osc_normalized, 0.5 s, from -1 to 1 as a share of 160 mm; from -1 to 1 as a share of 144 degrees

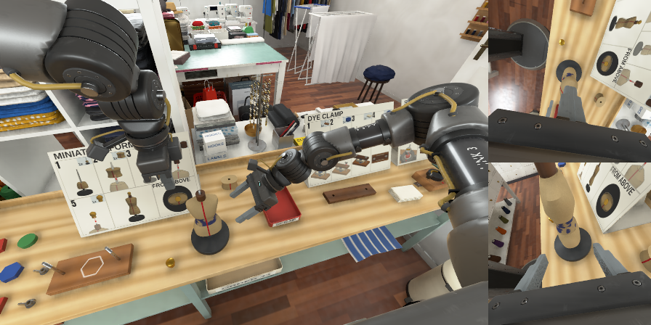R 465 -75 146, -1 77 -64, 100 1 0, 80. L 449 81 314, 1 0 -100, 100 5 1, 0. Base. Camera 131 -19 656, 70 -16 -69, -22 -97 0

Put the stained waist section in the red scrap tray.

[0.000, 0.002, 0.000, 0.000, 0.000, 0.000, -0.46, 0.058, -0.227, -0.105, -0.002, 0.001, 0.000, -0.15, 0.000, 0.000, 0.000]
